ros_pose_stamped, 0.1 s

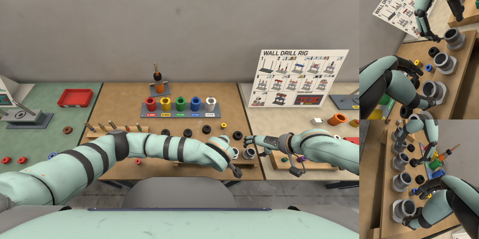R 277 -293 929, 0 0 -100, 64 77 0, 48, tips 13 9 105, 20 69 105, 5 70 105. L 279 -157 929, 0 0 -100, -86 50 0, 48, tips 13 -9 104, 20 -69 105, 5 -70 105. Base. Head 0 56. Camera 78 -3 1472, 53 0 -85, 0 -100 0
right_pose: {position: {x: 0.2774, y: -0.2931, z: 0.9292}, orientation: {x: 0.342, y: 0.940, z: 0.001, w: 0.000}}
right_gripper: {position: 0.0478}
right_thumb: {thumb_x: 0.0127, thumb_y: 0.0091, thumb_z: 0.1046}
right_index: {index_x: 0.0197, index_y: 0.0693, index_z: 0.1054}
right_middle: {middle_x: 0.0054, middle_y: 0.0696, middle_z: 0.1051}
left_pose: {position: {x: 0.2790, y: -0.1574, z: 0.9288}, orientation: {x: 0.498, y: -0.867, z: 0.001, w: 0.002}}
left_gripper: {position: 0.0480}
left_thumb: {thumb_x: 0.0127, thumb_y: -0.0090, thumb_z: 0.1045}
left_index: {index_x: 0.0197, index_y: -0.0693, index_z: 0.1054}
left_middle: {middle_x: 0.0054, middle_y: -0.0700, middle_z: 0.1052}
base: {forward: 0.0000, left: 0.0000, turn_left: 0.000}
head: {pan: 0.000, tilt: 0.979}

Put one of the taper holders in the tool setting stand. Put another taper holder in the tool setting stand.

right_pose: {position: {x: 0.2773, y: -0.2932, z: 0.9187}, orientation: {x: 0.342, y: 0.940, z: 0.001, w: 0.000}}
right_gripper: {position: 0.0480}
right_thumb: {thumb_x: 0.0128, thumb_y: 0.0088, thumb_z: 0.1046}
right_middle: {middle_x: 0.0054, middle_y: 0.0703, middle_z: 0.1048}
left_pose: {position: {x: 0.2789, y: -0.1563, z: 0.9194}, orientation: {x: 0.498, y: -0.867, z: 0.001, w: 0.002}}
left_thumb: {thumb_x: 0.0129, thumb_y: -0.0093, thumb_z: 0.1045}
